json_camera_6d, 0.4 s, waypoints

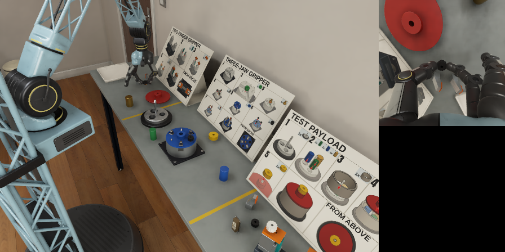R -240 -248 1511, -1 79 61, -100 4 -6, 19, tips 0 -22 175, 30 98 175, 0 20 177, -30 98 175. Camera 784, 0 -79 -61
{"arm": {"position": [-0.240, -0.248, 1.511], "rotation": [0.070, 0.610, -0.789, -0.998, 0.037, -0.060], "gripper": 0.019, "thumb": [0.000, -0.022, 0.175], "index": [0.030, 0.098, 0.175], "middle": [0.000, 0.020, 0.177], "ring": [-0.030, 0.098, 0.175]}}

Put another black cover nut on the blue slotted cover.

{"arm": {"position": [-0.238, -0.249, 1.506], "rotation": [0.052, 0.610, -0.791, -0.999, 0.025, -0.046], "gripper": 0.004, "thumb": [0.000, -0.010, 0.171], "index": [0.030, 0.095, 0.176], "middle": [0.000, 0.001, 0.170], "ring": [-0.030, 0.095, 0.176]}}
